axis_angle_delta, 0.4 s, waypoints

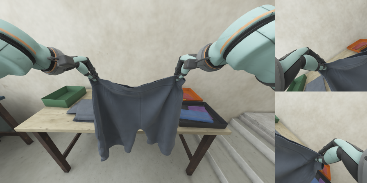R 511 -148 1238, 42 12 -90, 91 3 42, 0, tips 12 32 105, 17 42 105, 2 38 105. L 510 159 1236, 40 -32 -86, -91 -1 -42, 0, tips 12 -33 106, 18 -43 106, 3 -43 106. Base. Head 0 18. Camera 182 0 1353, 88 0 -47, 0 -100 0

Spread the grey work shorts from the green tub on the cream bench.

right position: -0.2 -1.3 0.0; rotation: -0.82 -0.39 -0.41 1.1; thumb: 0.3 2.2 -0.9; index: -0.1 -1.5 -0.7; middle: 0.2 -0.7 -0.4
left position: 0.0 0.8 0.2; rotation: 0.94 0.05 0.33 2.9; thumb: 0.3 -2.4 -1.1; index: -0.2 1.7 -0.8; middle: 0.1 0.8 -0.5
base: 0.0 -0.1 0.0
head: 0.0 0.1
